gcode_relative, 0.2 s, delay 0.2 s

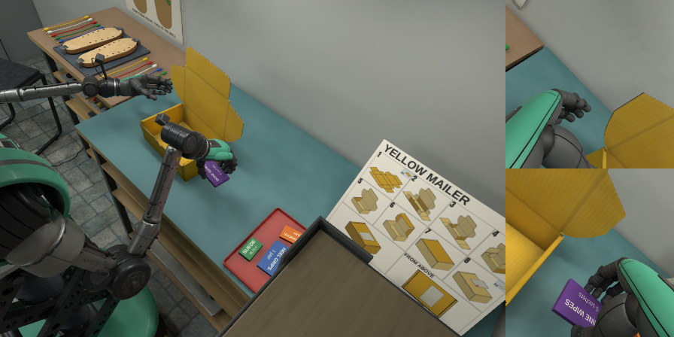R 473 -227 117, -1 -3 -100, 100 -7 0, 45, tips 16 14 124, 21 74 126, 4 74 125, -13 70 121, -28 70 109. L 583 153 109, 38 -92 -10, -91 -40 15, 88, tips 15 5 124, 21 -99 125, 4 -98 126, -13 -99 122, -28 -99 105. Base. Camera 73 -651 826, 52 38 -76, 68 -73 10

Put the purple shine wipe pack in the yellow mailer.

T1 G91 G1 X10.4 Y47.1 Z-0.1 A-0.4 B0.2 C1.2 S30.3
T2 G91 G1 X0.0 Y0.0 Z0.0 A0.0 B0.0 C0.0 S88.6
